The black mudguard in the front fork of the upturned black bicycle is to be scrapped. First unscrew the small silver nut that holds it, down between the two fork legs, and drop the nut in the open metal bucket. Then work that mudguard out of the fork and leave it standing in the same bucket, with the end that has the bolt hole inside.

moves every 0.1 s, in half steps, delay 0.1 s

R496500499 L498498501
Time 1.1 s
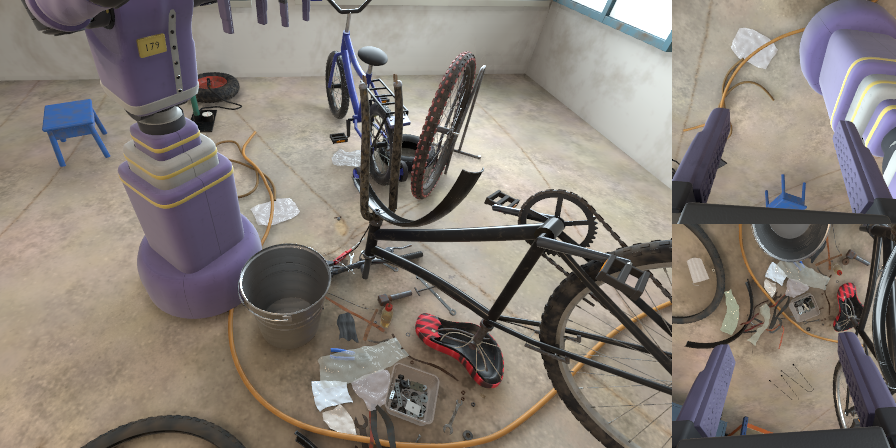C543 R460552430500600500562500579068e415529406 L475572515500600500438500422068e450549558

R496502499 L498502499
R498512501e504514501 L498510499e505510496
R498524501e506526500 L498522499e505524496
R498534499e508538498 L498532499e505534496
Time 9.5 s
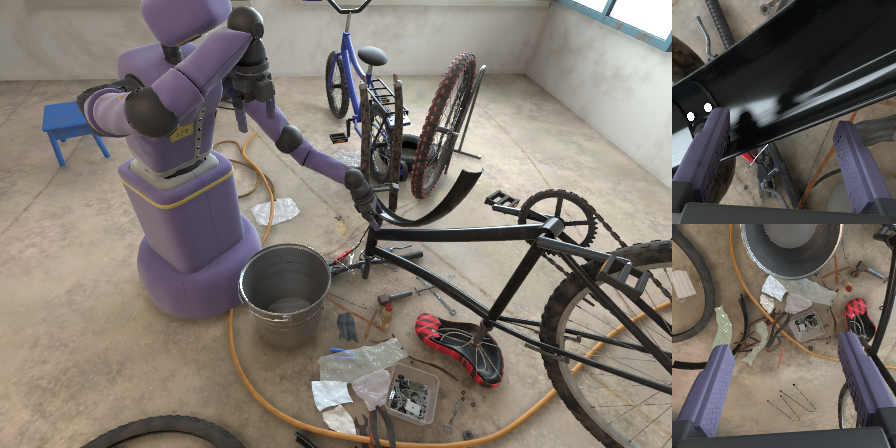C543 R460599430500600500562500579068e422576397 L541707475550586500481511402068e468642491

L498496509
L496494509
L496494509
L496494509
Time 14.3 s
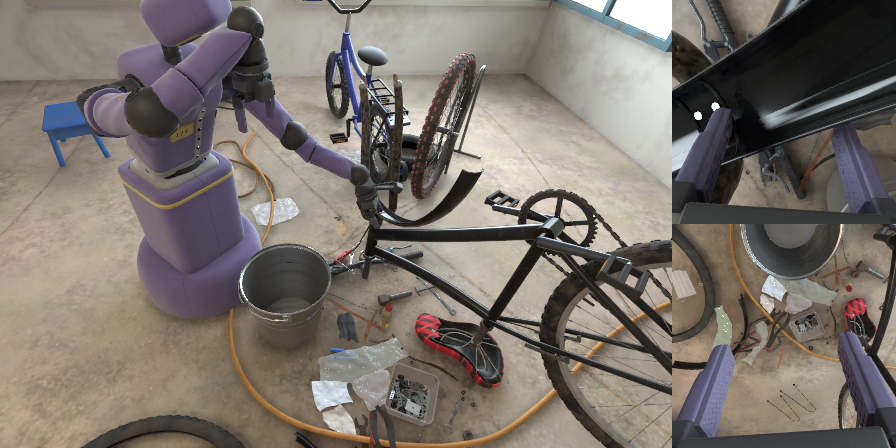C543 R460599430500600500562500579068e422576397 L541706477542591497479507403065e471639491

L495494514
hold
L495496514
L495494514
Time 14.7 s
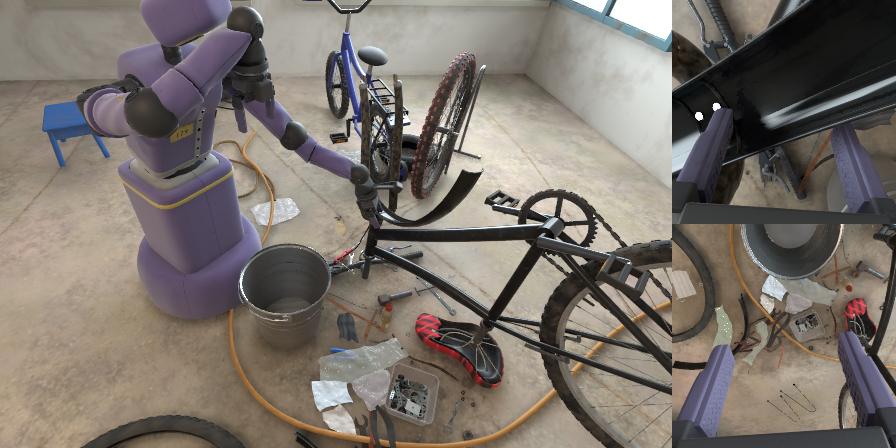C543 R460599430500600500562500579068e422576397 L541706477542591497478507403064e471639492

L499494511
L502490508
L501482502
L496474493
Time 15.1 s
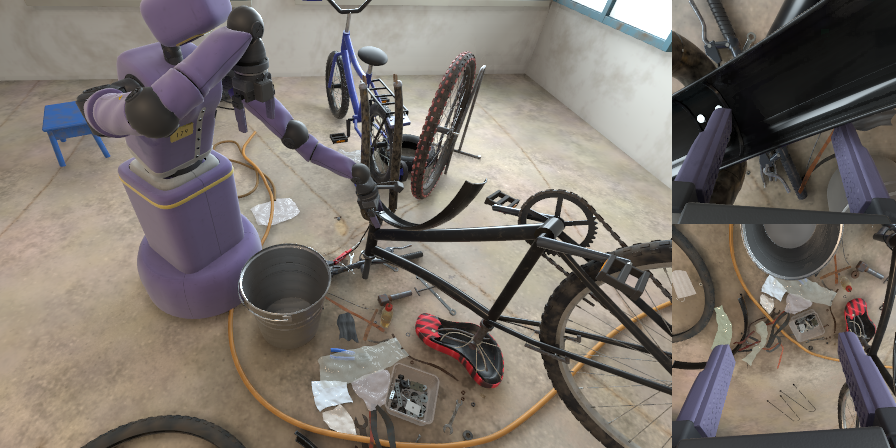C543 R460599430500600500562500579068e422576397 L542705478542591498479507402068e472638492

L485474483
L481480476
L487488483
hold
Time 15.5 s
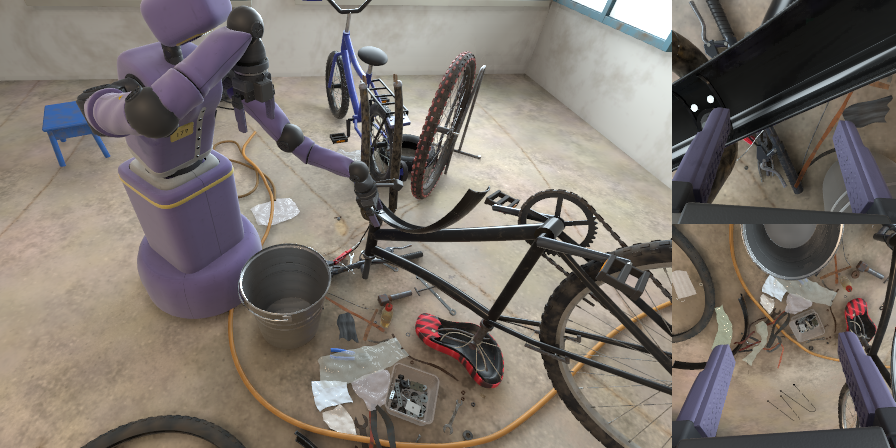C543 R460599430500600500562500579068e422576397 L539702474542591498479508403068e468641491

hold
L496496501
L492494502502500499500
L465484501505504496500
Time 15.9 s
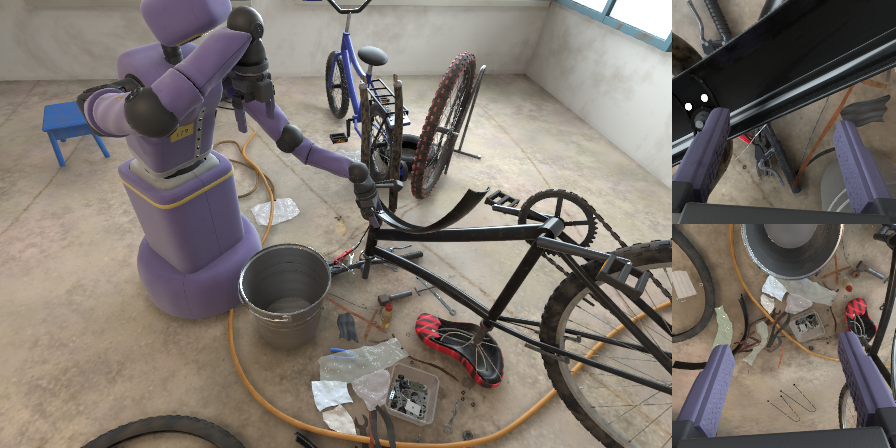C543 R460599430500600500562500579068e422576397 L539702473542591499479508403068e468641491

L434474500509510494500
L418470504511512493500
L421472513511512493500
L427476528511514493500
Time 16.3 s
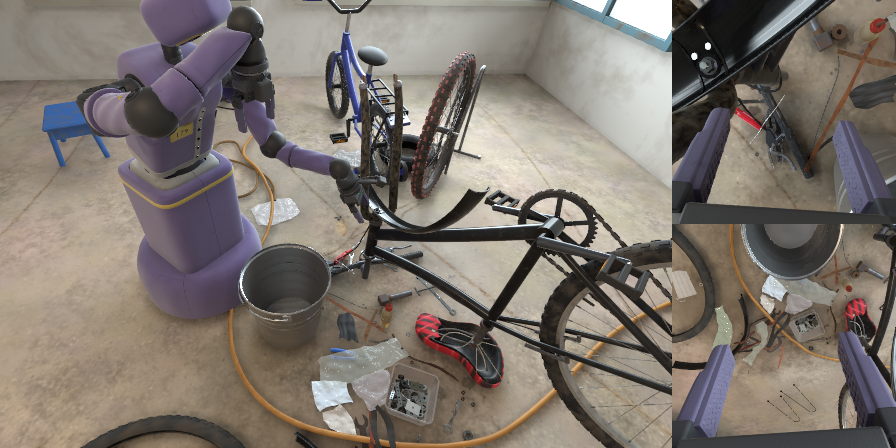C543 R460598430500600500562500579068e422576397 L526696474546589501473516405068e455650497

L437478544513516494480
L454484560515516494500
L472490572514516492461
L495498582514516492500
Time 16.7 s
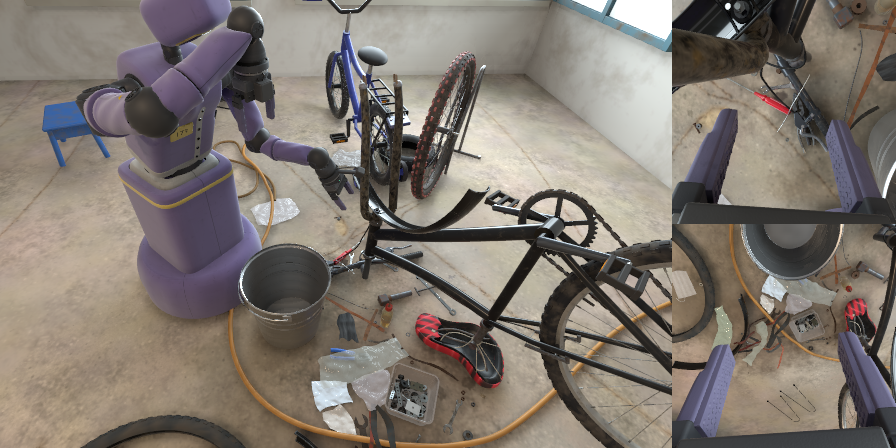C543 R460599430500600500562500579068e422576397 L514692484551586504463526411051e442654509

L515504587514516492466
L532512589512514492500
L544516585512514492484
L546518577511514493500
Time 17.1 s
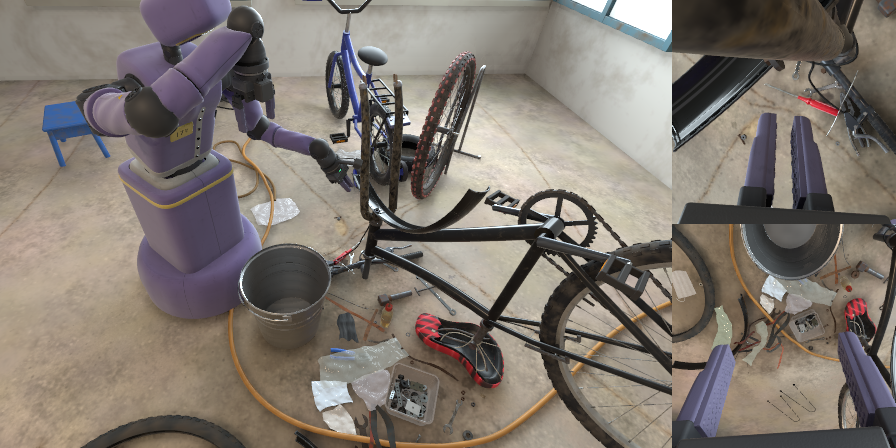C543 R460599430500600500562500579068e422576397 L520695506557582506453538420000e441649525

L545518566511512493500
L541516557509510494500
L534512547507508496500
L519504526
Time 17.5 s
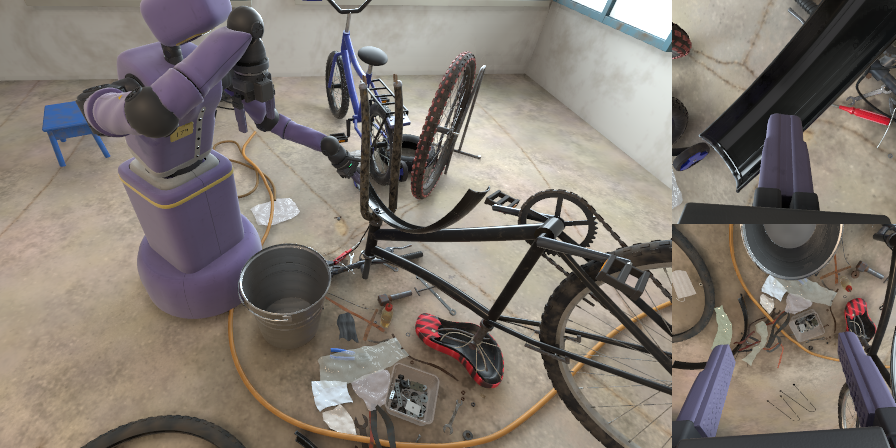C543 R460599430500600500562500579068e422576397 L529699518561579506449545427000e448644529

L504498507
L498498501
hold
hold
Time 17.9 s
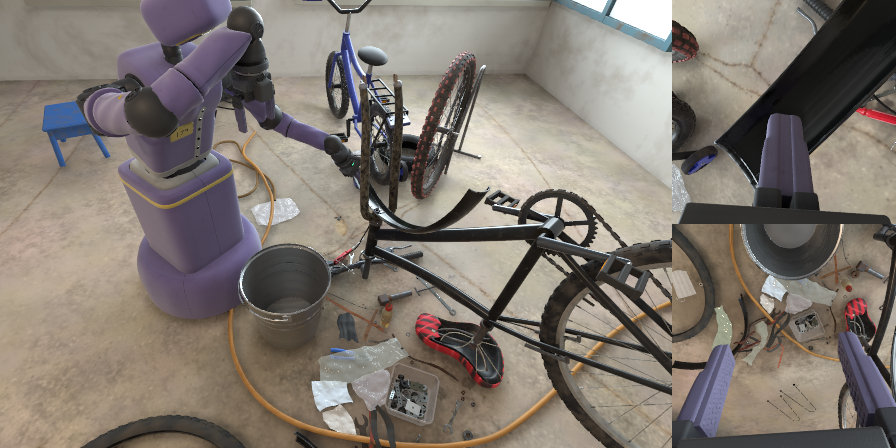C543 R460599430500600500562500579068e422576397 L530699520561579506449545427000e449644529

hold
hold
L499498496
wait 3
L500520500
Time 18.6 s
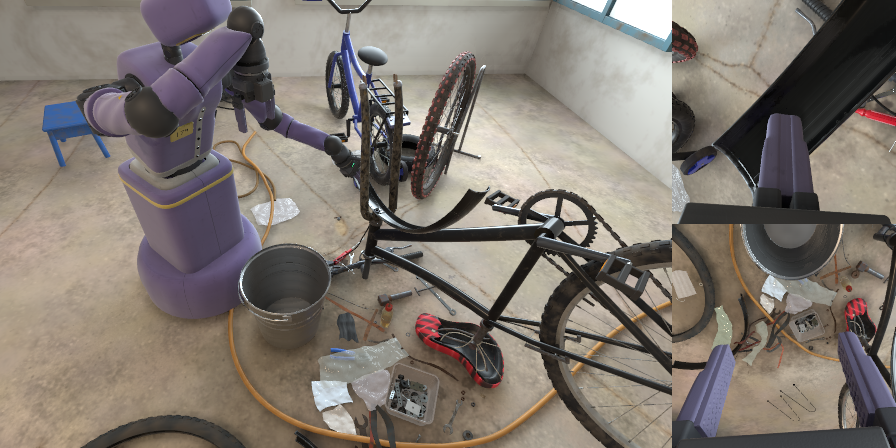C543 R460599430500600500562500579068e422576397 L530699519561579506449545427000e449644529

L502540501
L504536501
L507524502
L522512504503500495500
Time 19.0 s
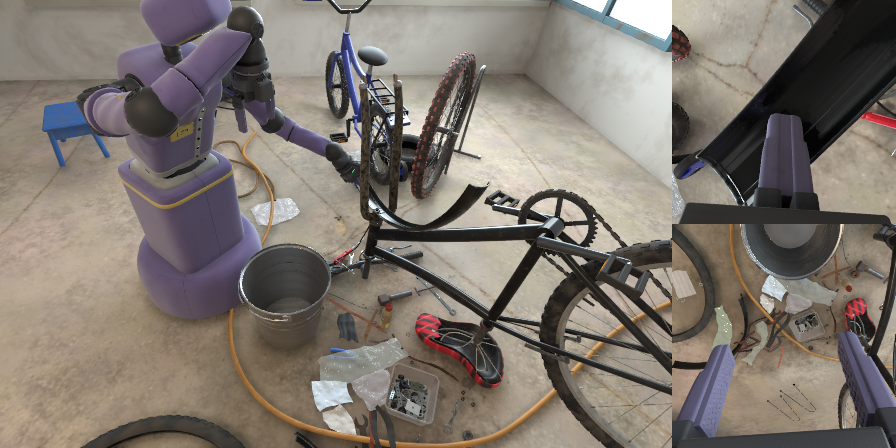C543 R460599430500600500562500579068e422576397 L531706519561579506449545427000e451645525

L539502508504500493500
L545496504506498490500
L542496501506498490500
L541496497506498492500
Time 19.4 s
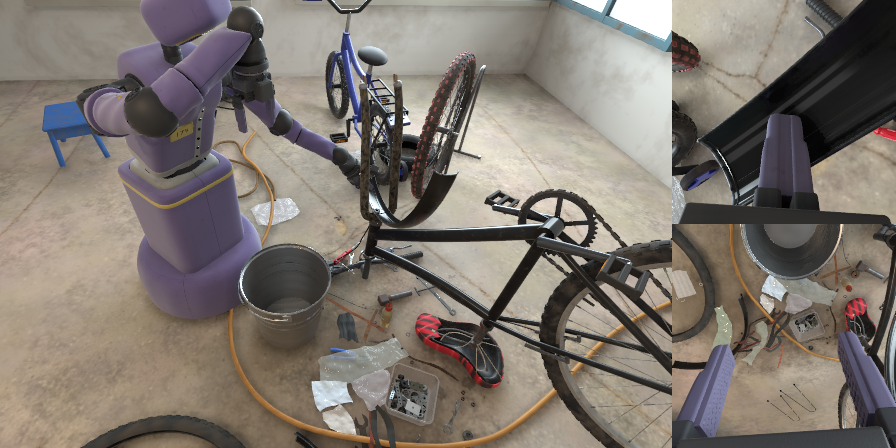C543 R460599430500600500562500579068e422576397 L540708521565575509452551429000e461643517

L536492496504498493500
L510480497500500500500
L480468501494502508500
L453472502492502510500
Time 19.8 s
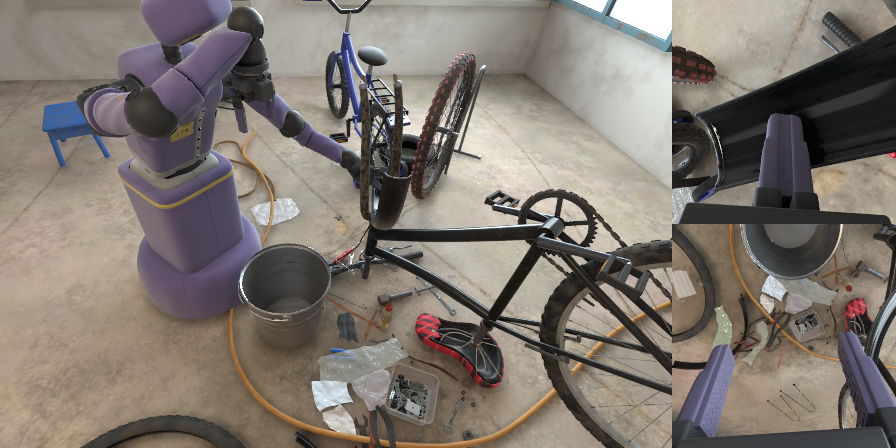C543 R460599430500600500562500579068e422576397 L546707520567573511454553429000e466641514

L440484500494502510500
L441492495496502507500
L446494492497500505500
L447494488
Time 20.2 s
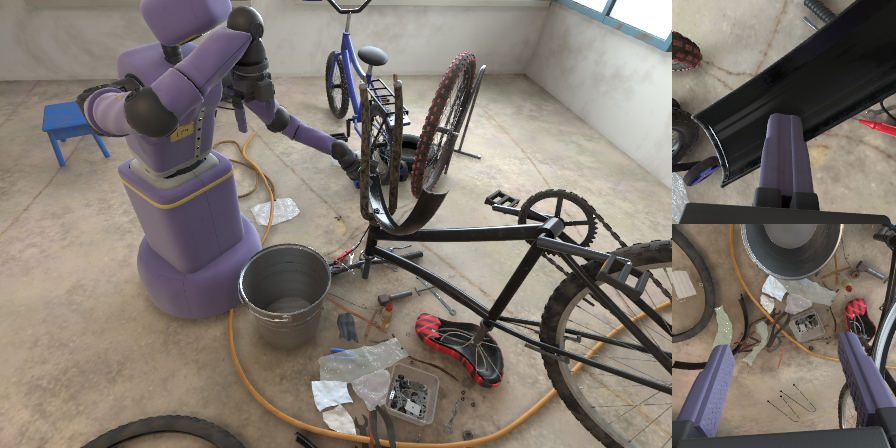C543 R460599430500600500562500579068e422576397 L534703520562578507449546428000e452644526

L451494487
L471496491
L489498497
hold
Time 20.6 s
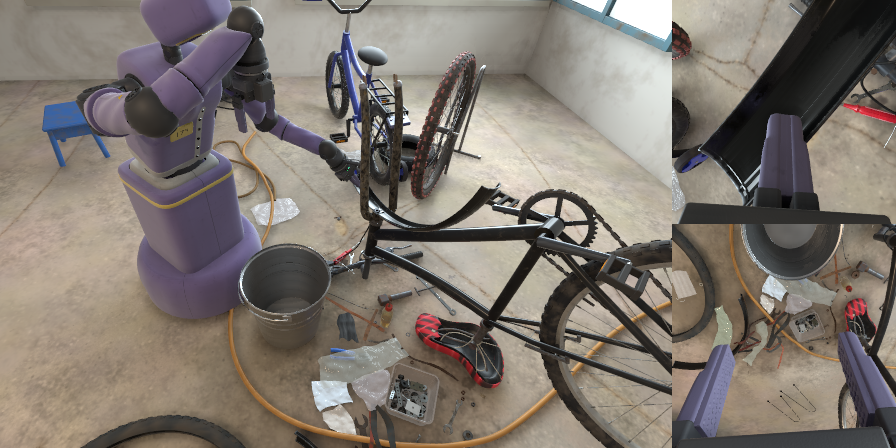C543 R460599430500600500562500579068e422576397 L526702517561579507449546427000e446646528

hold
L510520506
L524538510
L539526514501500498500
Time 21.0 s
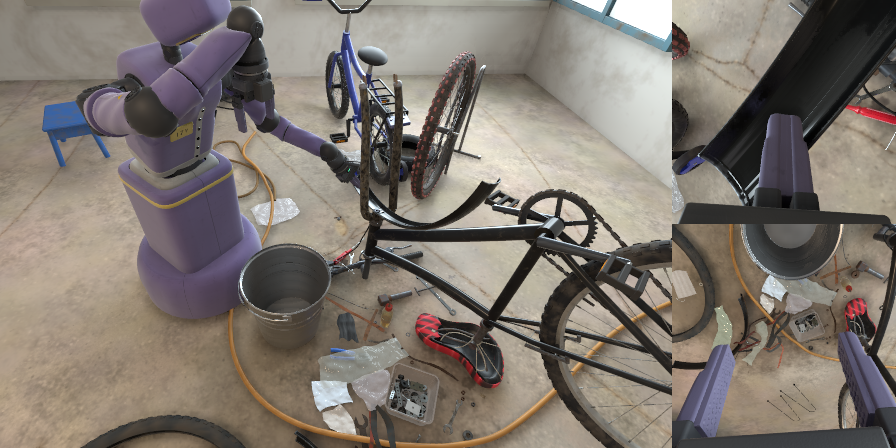C543 R460598430500600500562500579068e422576397 L529707518561579506449546427000e449646526

L549506513504500493500
L552498509506498490500
L551496503506498490500
L549496499506498492500
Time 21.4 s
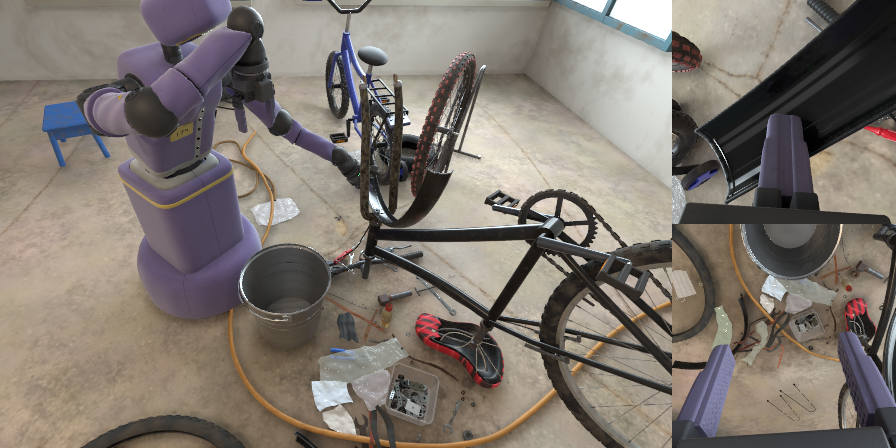C543 R460599430500600500562500579068e422576397 L540708521566575510452551429000e460644518

L543492497504498493500
L512478499500500500500
L479468499496500507500
L454474500493502512500
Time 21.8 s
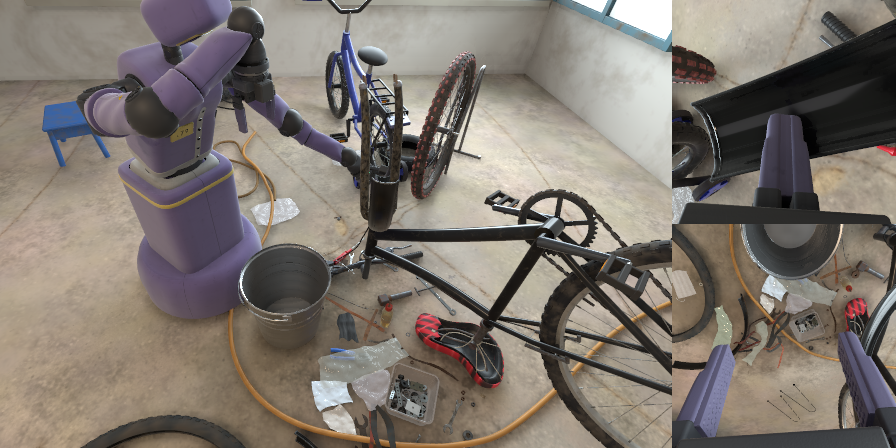C543 R460599430500600500562500579068e422576397 L545706520566574510453552429000e466641514

L442482499492502510500
L441490495496502507500
L444494492
L447494488499500502500
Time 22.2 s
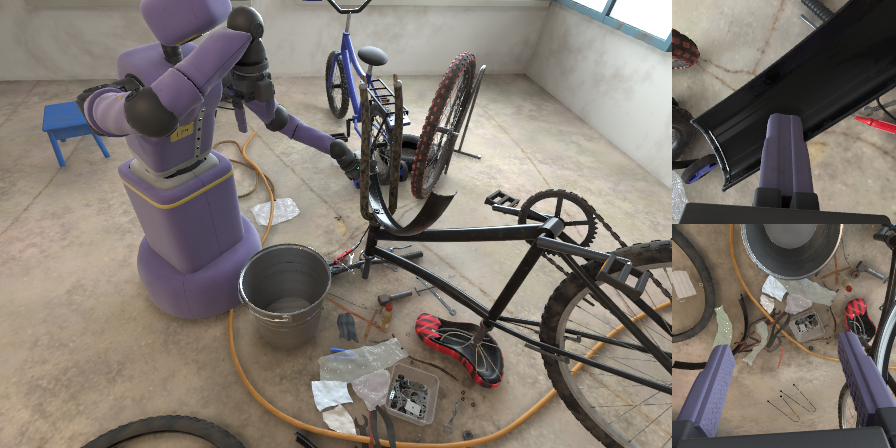C543 R460598430500600500562500579068e422576397 L534703519562579507449546428000e454643526

L455498487
L482518497
L515536508499500498500
L537528513503500495500
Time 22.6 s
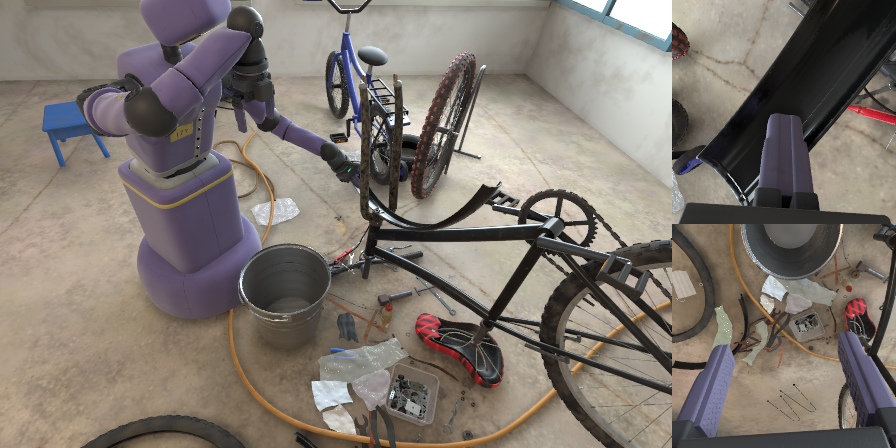C543 R460598430500600500562500579068e422576397 L529706519561579506449546427000e450645526

L549508513504498493500
L552498509504498493500
L551496503506498492500
L549496497506498490500
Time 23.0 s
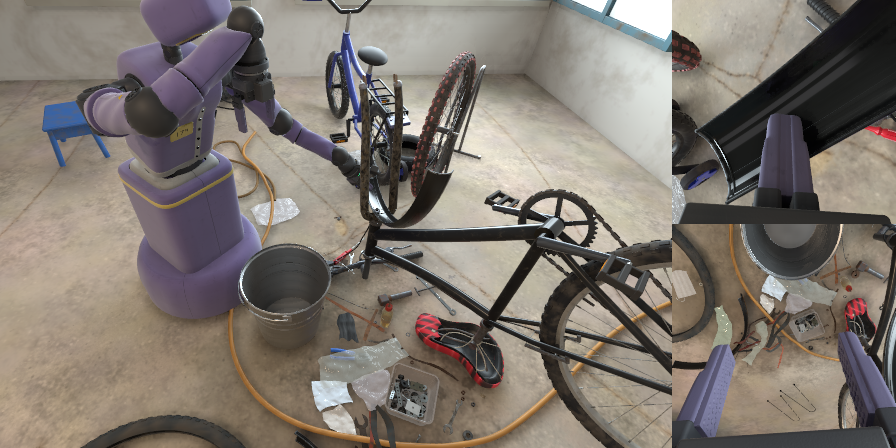C543 R460599430500600500562500579068e422576397 L539708521565576509452550428000e458644521

L542492495504498493500
L514478498500500500500
L480466501496502507500
L452472501492502510500
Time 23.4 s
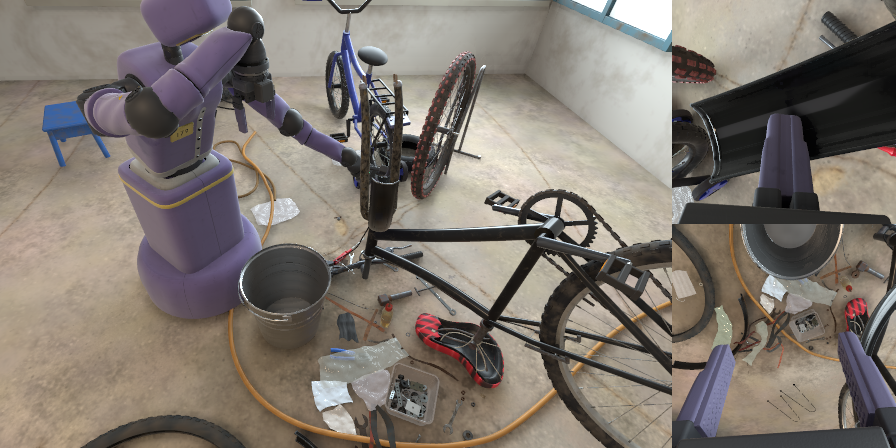C543 R460599430500600500562500579068e422576397 L544705520566575510452551429000e463642518

L442484499492502510500
L441490495496502507500
L444492492e453514519
L449494487499500502500
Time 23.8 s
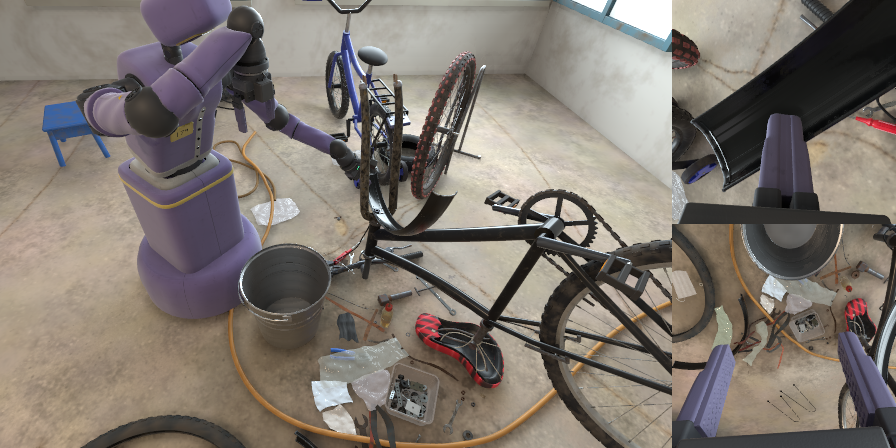C543 R460598430500600500562500579068e422576397 L532702519562578506449546428000e451644527

L455500487
L482520497
L514536506
L537526513503500497500
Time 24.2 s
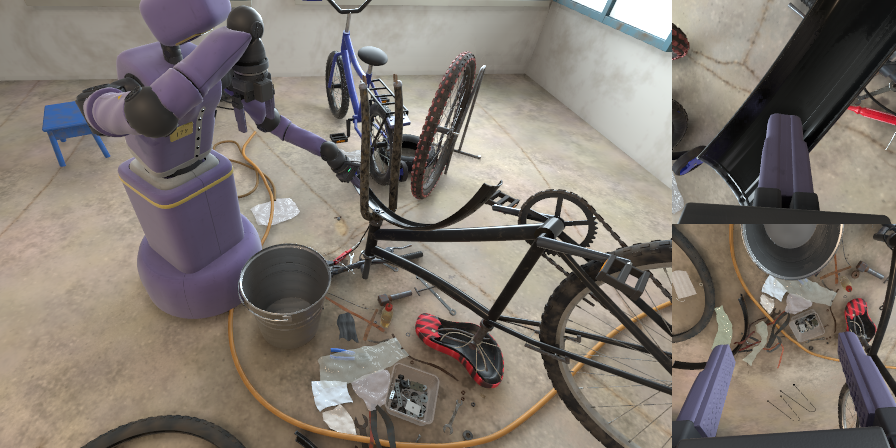C543 R460598430500600500562500579068e422576397 L529707518561579506449545427000e450645526

L549508513504498493500
L552498509506498490500
L551496503506498490500
L549494499506498490500
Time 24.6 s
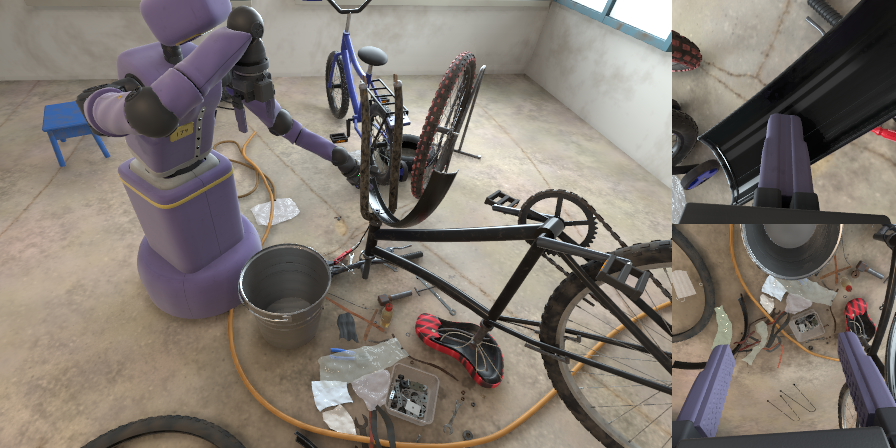C543 R460599430500600500562500579068e422576397 L540708521566575510452551429000e461643518

L543492497504498493500
L514478498500500500500
L481466499496502507500
L452472501493502512500
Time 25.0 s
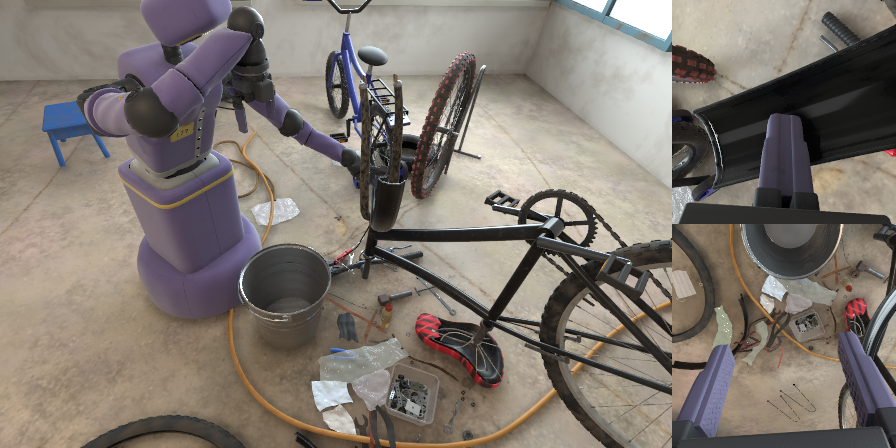C543 R460599430500600500562500579068e422576397 L545706520567574511453552429000e466641514

L440482500493502512500
L441490495496502507500
L446494492
L449494487
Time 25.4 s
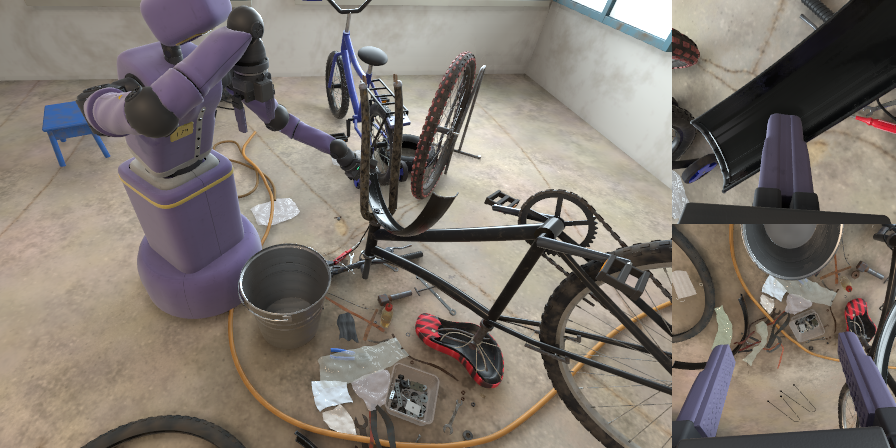C543 R460599430500600500562500579068e422576397 L532702519562579507449546428000e452644527

L453498488
L481518497
L515536508
L539528512501500498500
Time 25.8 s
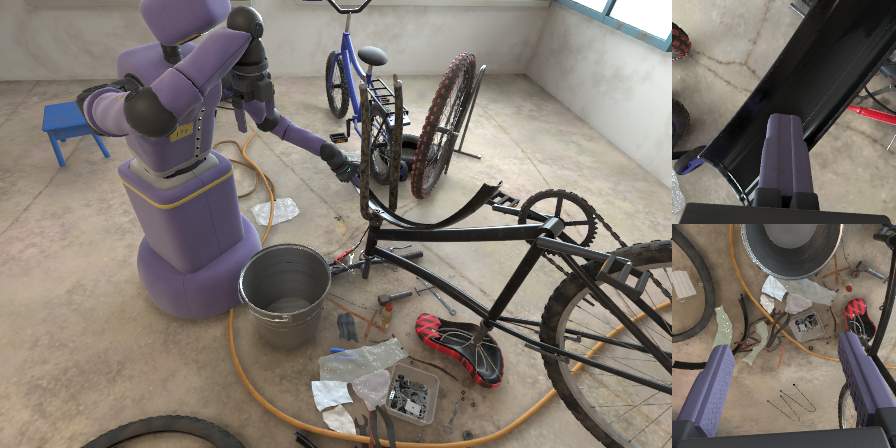C543 R460598430500600500562500579068e422576397 L529706519561579507449546428000e450645526

L549508512504498493500
L552496509506498490500
L551496503506498492500
L549496499506498492500
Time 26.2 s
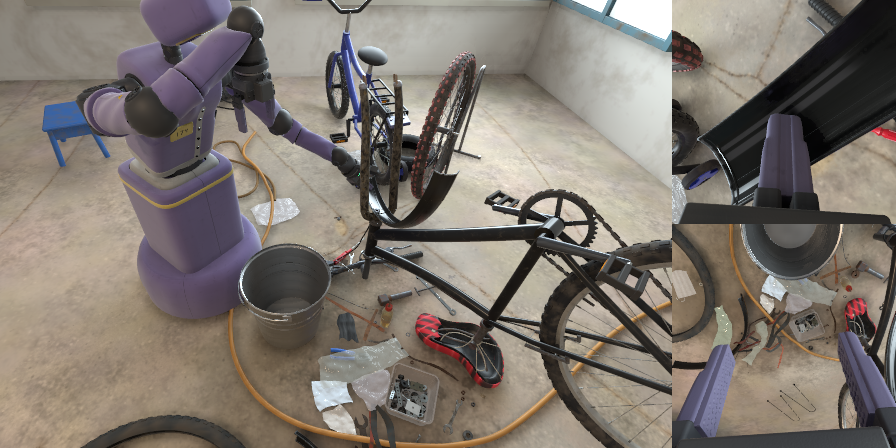C543 R460599430500600500562500579068e422576397 L540708521566575510452551429000e461643518

L542492495504498493500
L514478496500500500500
L481466499494502508500
L453472502492502510500
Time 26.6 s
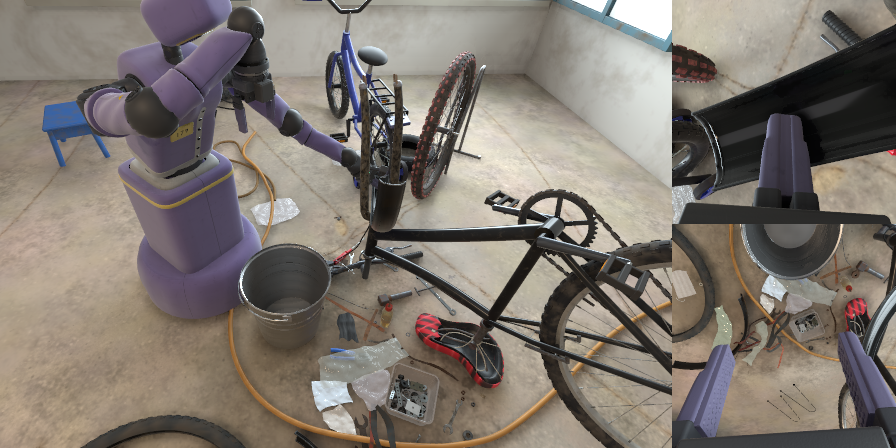C543 R460599430500600500562500579068e422576397 L545706520566574511453552429000e466641514

L440484500492502510500
L441490495496502507500
L446492492
L449494487499500502500
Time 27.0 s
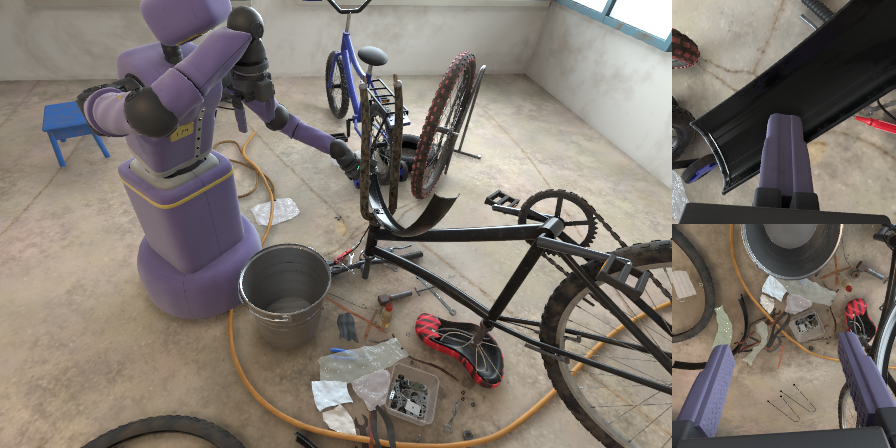C543 R460599430500600500562500579068e422576397 L532702519562578507449547428000e452644528

L453494486
L471496491
hold
L496498499
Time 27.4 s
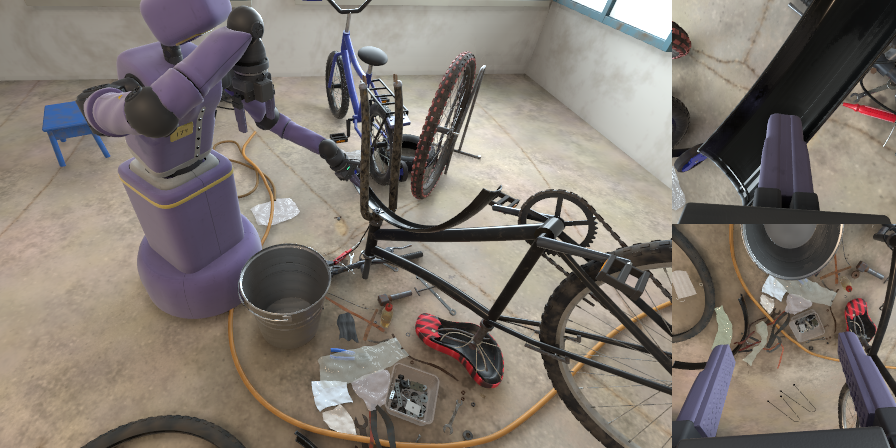C543 R460599430500600500562500579068e422576397 L526702517561579506449546427000e446645529

hold
L498502501
L510520506
L524536510
L539526514503500495500
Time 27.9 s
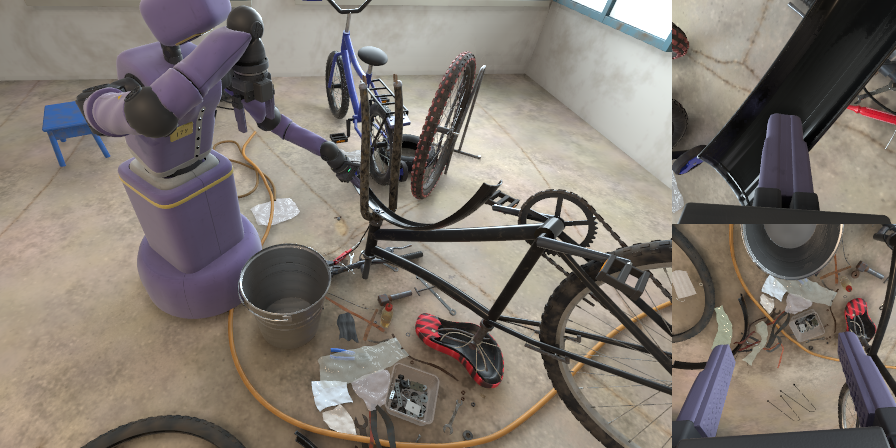C543 R460598430500600500562500579068e422576397 L528705518561579506448545427000e448645528

L549506513504500491500
L552496509506498490500
L551496503506498492500
L549496497506498492500
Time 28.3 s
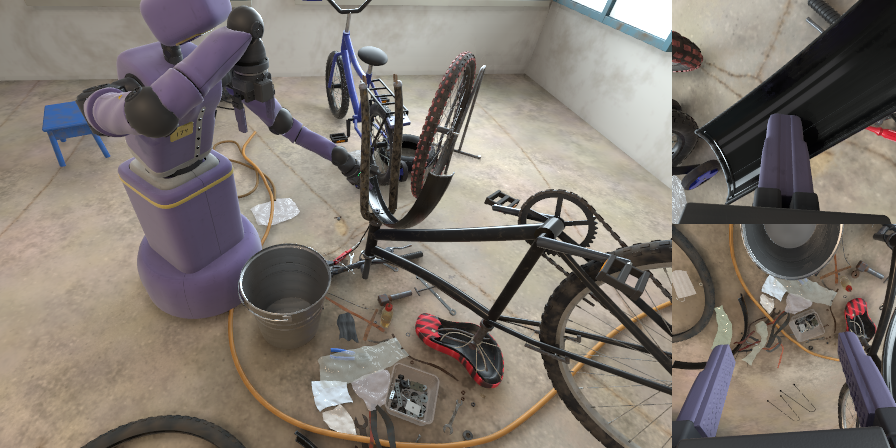C543 R460599430500600500562500579068e422576397 L540708521565575510452551429000e461643519

L544492494504498493500
L516478498500500500500
L482466501496502507500
L453472502492502510500
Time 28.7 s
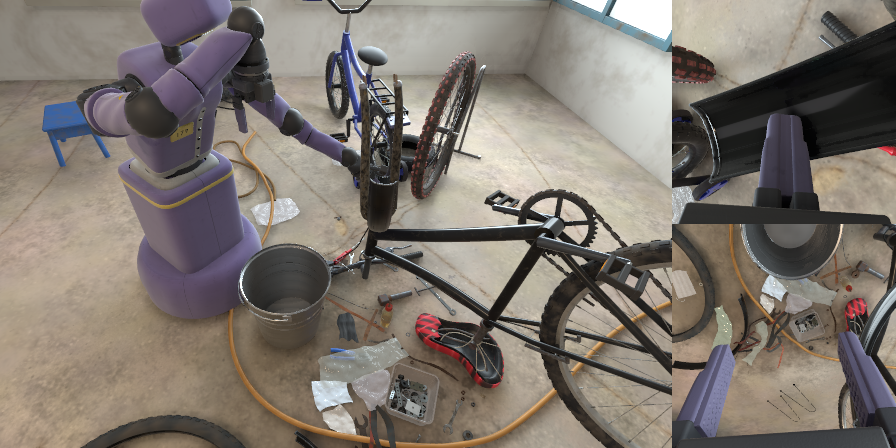C543 R460599430500600500562500579068e422576397 L545705520566574510453552429000e467640515

L442482499492502510500
L441490495496502507500
L444494491
L447494488
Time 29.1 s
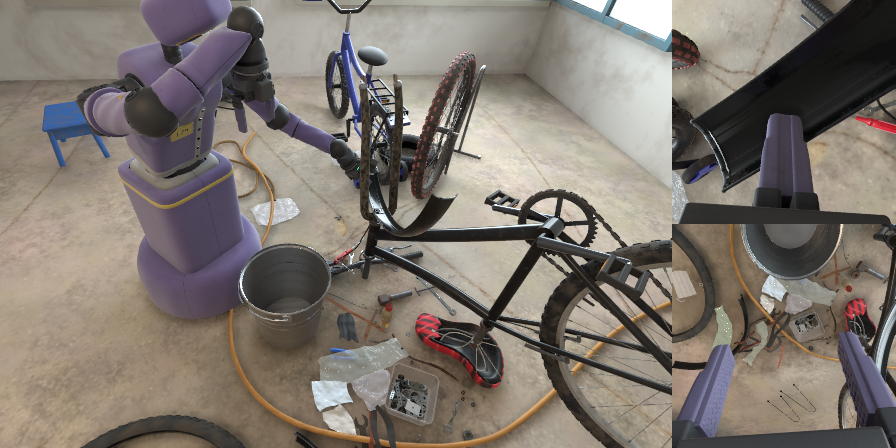C543 R460599430500600500562500579068e422576397 L532702519562579506449546428000e452643528

L455498487
L482518497
L514536506
L537528513501498498500
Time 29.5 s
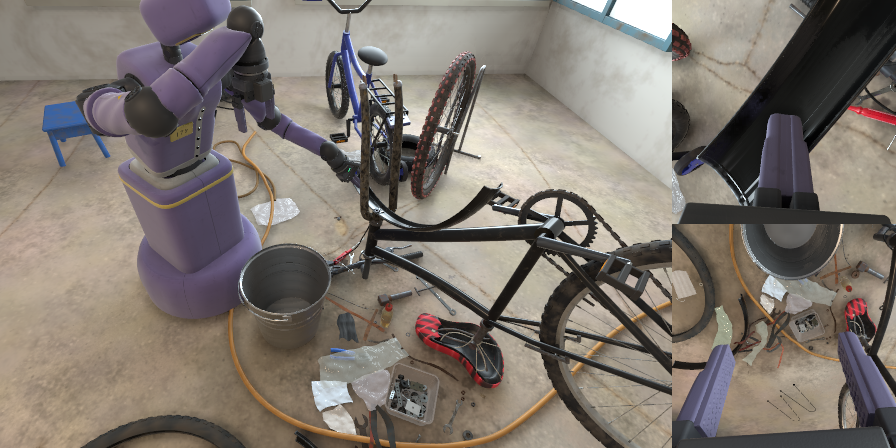C543 R460598430500600500562500579068e422576397 L528705518561579506449546428000e448644529

L549506513504498493500
L552496509506500490500
L551496503506498492500
L549496497506498492500
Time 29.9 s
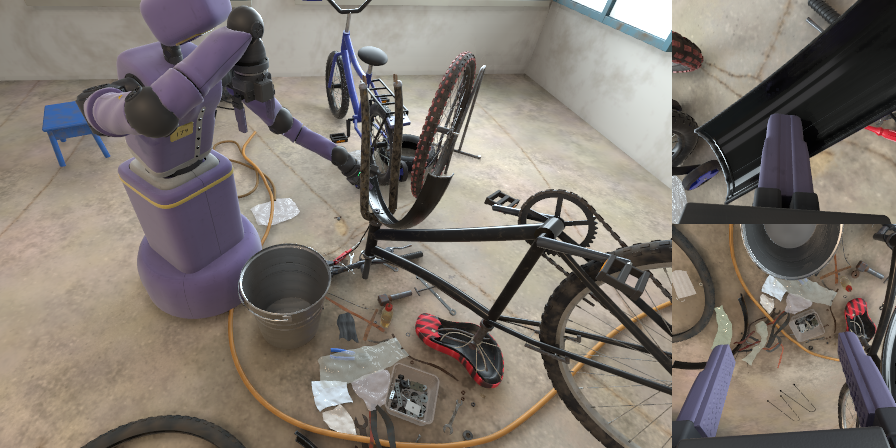C543 R460599430500600500562500579068e422576397 L539708521565575509452551429000e458644522

L544492494504498493500
L516478498500500500500
L482466501494502508500
L454472500492502510500
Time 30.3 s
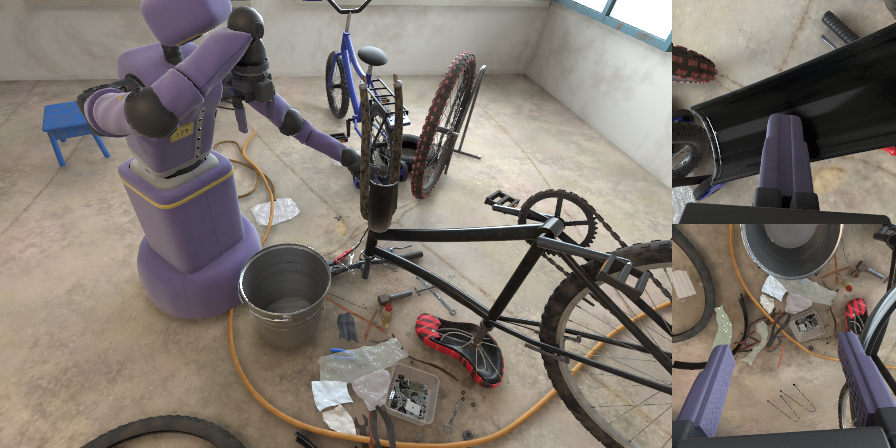C543 R460599430500600500562500579068e422576397 L544704520565575510452551429000e464641519

L442482499494502510500
L441490495496502507500
L444494492
L447494488e454516513
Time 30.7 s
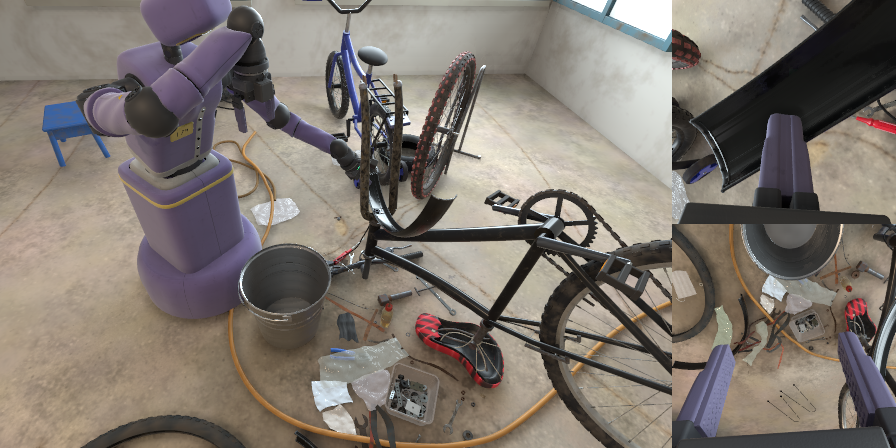C543 R460599430500600500562500579068e422576397 L534702520562579507449546428000e455642527

L453498486
L482518497
L513536509
L537528513501500498500
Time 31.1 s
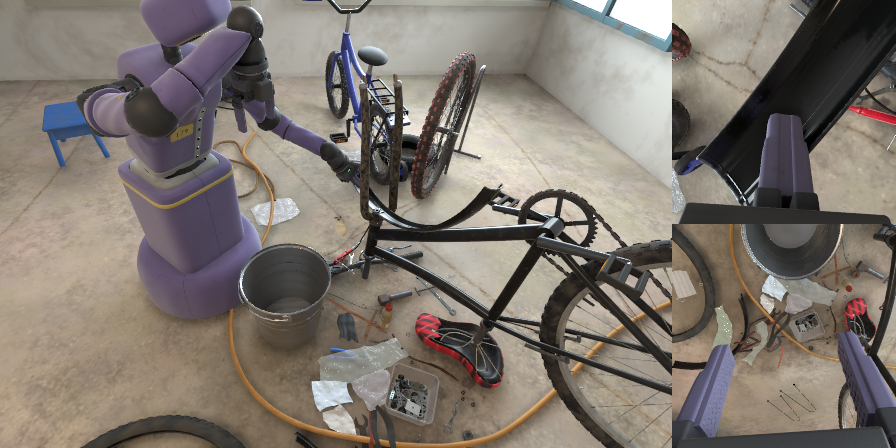C543 R460598430500600500562500579068e422576397 L528705518561579507449546428000e448645529

L551508513504498493500
L554496508506498490500
L551494503506498490500
L549496497506498492500
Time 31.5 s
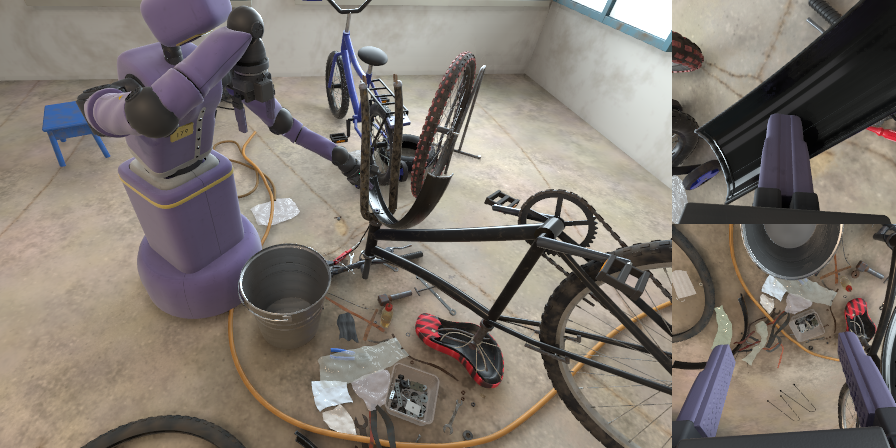C543 R460599430500600500562500579068e422576397 L540708521566575510452551429000e461643519

L542494495504498493500
L514478498498500501500
L482466501494502508500
L454472500492502510500
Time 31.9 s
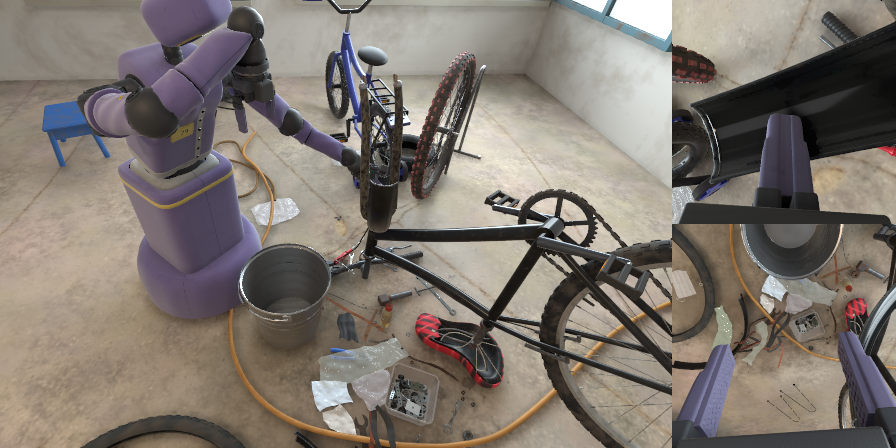C543 R460599430500600500562500579068e422576397 L544704520566575510452551428000e464641519

L442482499494502510500
L441490495496502507500
L444494492
L447494488499500502500
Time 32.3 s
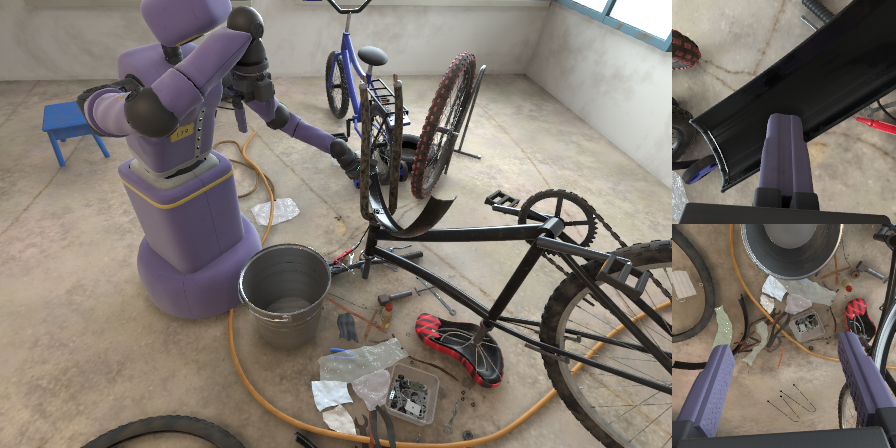C543 R460599430500600500562500579068e422576397 L534702520562578506449546428000e455643527

L453498486
L481518497
L515536508
L539528512503500495500
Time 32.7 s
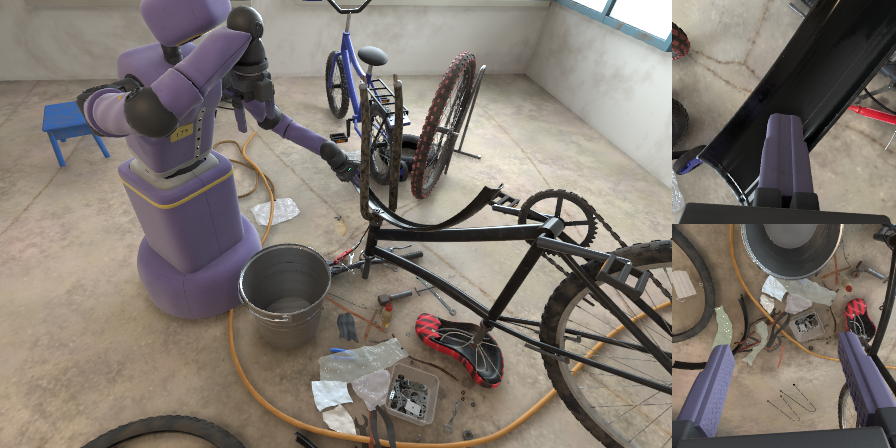C543 R460598430500600500562500579068e422576397 L529706519561579506449545427000e450644528

L551506513504498493500
L552496509506498492500
L551496503506498490500
L549496497506498490500
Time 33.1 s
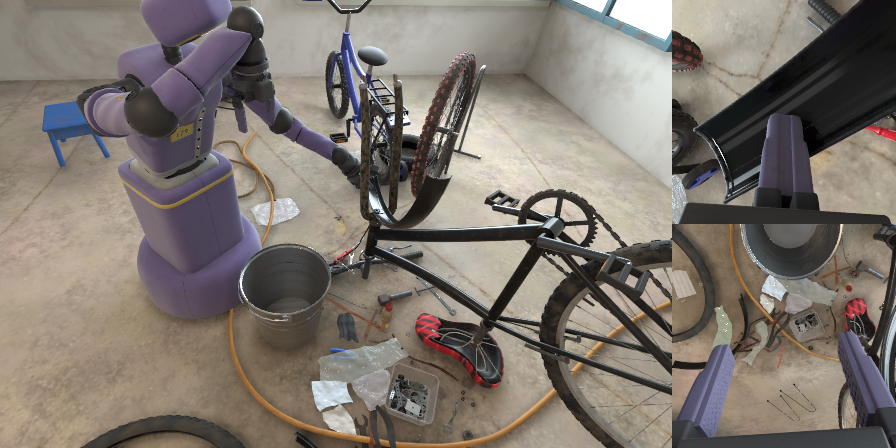C543 R460599430500600500562500579068e422576397 L540708521566575510452551429000e461643520

L544492494504498493500
L516478498500500500500
L482466501496502507500
L454472500492502510500
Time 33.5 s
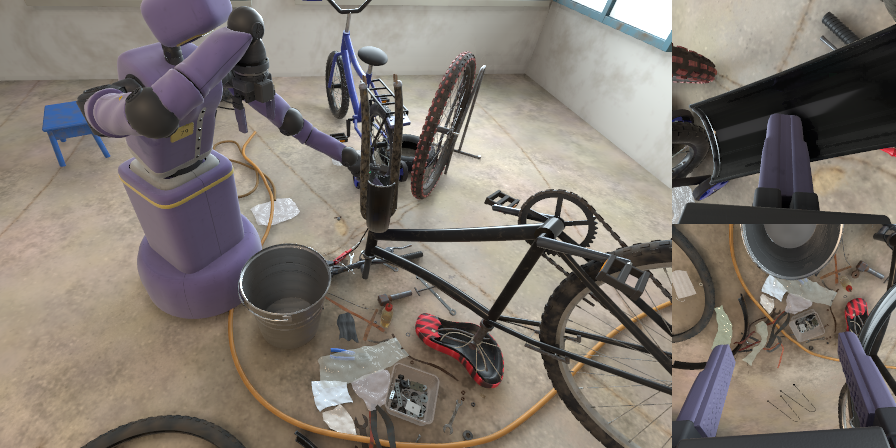C543 R460599430500600500562500579068e422576397 L545704520566575510452551429000e464641519

L440482500492502510500
L439490496496502507500
L444494492
L447494488499500502500
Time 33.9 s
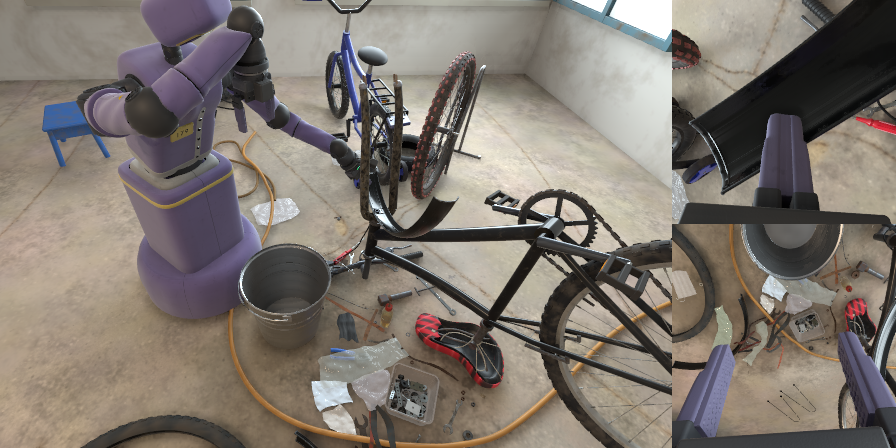C543 R460599430500600500562500579068e422576397 L534702519562578507449546428000e455642527

L451494487
L471496491
L489498497
hold
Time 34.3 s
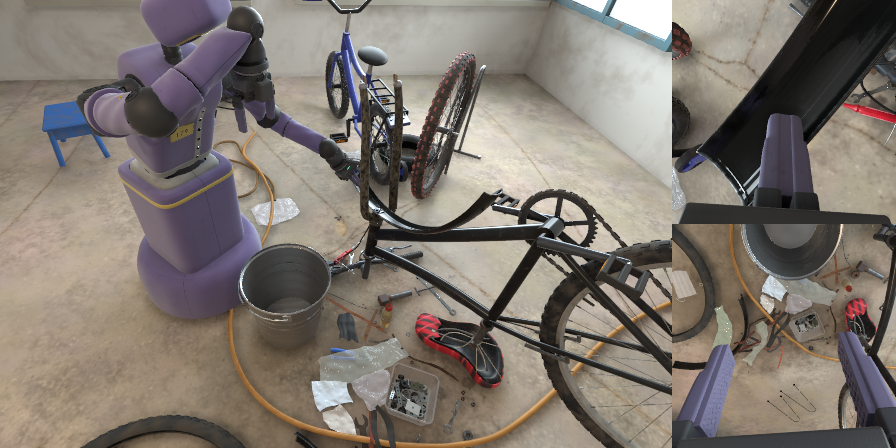C543 R460599430500600500562500579068e422576397 L526701517561579506449546427000e447644531

hold
L508520506
L522538511
L539526512503500495500
L551506513504498493500
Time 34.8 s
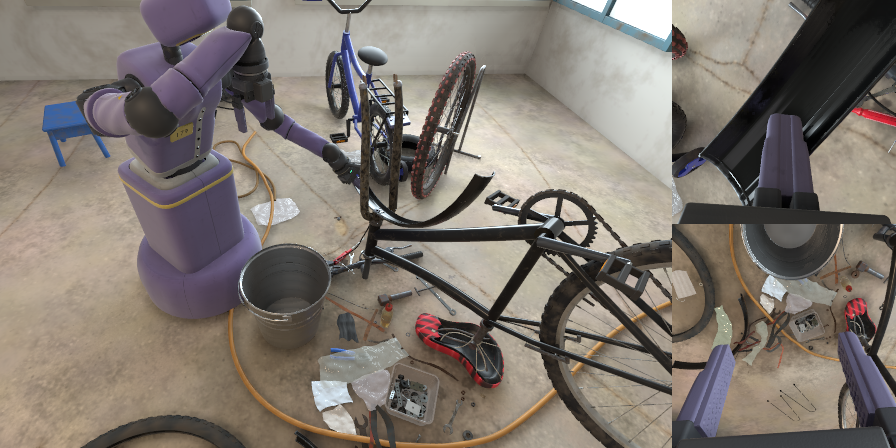C543 R460599430500600500562500579068e422576397 L530707519561579506449546427000e450644528

L555498510506498490500
L553496504506498490500
L549496497506498492500
L543492492504498493500
